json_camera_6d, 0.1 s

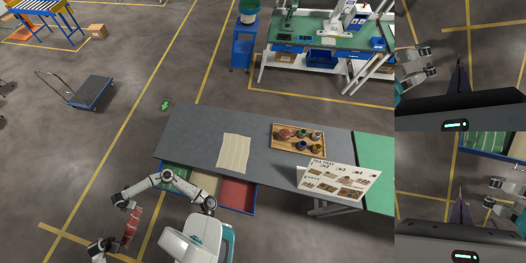R -435 527 1216, 7 55 83, 97 16 -19, 3. L -486 708 1114, 9 47 88, -97 -16 18, 3. Base. Camera 2284, -8 -51 -85
{"right": {"position": [-0.435, 0.527, 1.216], "rotation": [0.237, -0.817, 0.525, 0.969, 0.161, -0.187], "gripper": 0.003}, "left": {"position": [-0.486, 0.708, 1.114], "rotation": [-0.227, 0.868, -0.441, -0.970, -0.160, 0.185], "gripper": 0.003}, "base": [0.000, 0.000, 0.000]}

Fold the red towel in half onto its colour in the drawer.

{"right": {"position": [-0.436, 0.528, 1.217], "rotation": [0.237, -0.818, 0.524, 0.969, 0.159, -0.190], "gripper": 0.000}, "left": {"position": [-0.487, 0.708, 1.115], "rotation": [-0.226, 0.867, -0.444, -0.970, -0.157, 0.187], "gripper": 0.002}, "base": [-0.024, 0.000, 0.002]}
